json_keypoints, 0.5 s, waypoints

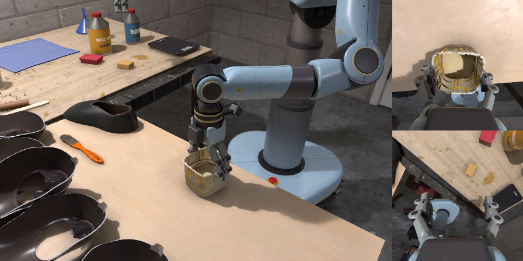R 629 -241 257, 0 0 -100, 0 -100 0, 104. L 393 470 49, -1 1 -100, 57 -82 -1, 85. Camera 490 1099 583, -9 -83 -55, -100 10 2
{"right": {"points": [628.7, -240.9, 377.4, 628.6, -178.9, 257.4, 628.5, -302.9, 257.5]}, "left": {"points": [394.1, 469.3, 169.2, 423.0, 427.2, 48.5, 362.4, 513.5, 49.9]}}

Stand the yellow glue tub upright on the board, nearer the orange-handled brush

{"right": {"points": [628.5, -240.7, 377.8, 628.5, -178.8, 257.8, 628.5, -302.7, 257.9]}, "left": {"points": [398.2, 470.4, 195.7, 424.1, 433.0, 75.1, 370.3, 510.0, 76.2]}}
